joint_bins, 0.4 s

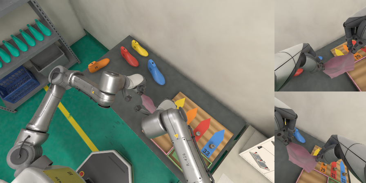R joints 107 61 -81 96 -95 70 -110, 646 -102 282, 2 17 -98, 100 -9 0, 0, tips 17 43 136, 19 56 136, 7 49 68, -11 47 60. L joints 85 45 -52 111 66 -91 78, 658 30 282, -2 -17 -99, -100 9 1, 0, tips 17 -43 135, 18 -56 136, 7 -48 68, -11 -47 60. Torso joints 599. Base. Camera 446 -186 978, 26 31 -91, 64 -76 -7

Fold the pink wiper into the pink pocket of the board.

123 153 125 131 135 120 105 0 128 128 128 128 128 128 128 128 128 128 128 128 142 104 116 111 122 129 139 0 128 128 128 128 128 128 128 128 128 128 128 128 128 128 128 128
